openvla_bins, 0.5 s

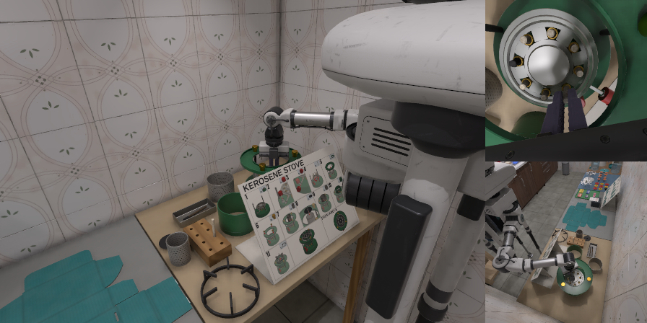R 126 38 1087, 5 89 45, 99 2 -15, 8. Base. Camera 671, -5 -89 -45

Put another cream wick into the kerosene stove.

128 139 134 128 128 128 12 128 128 128
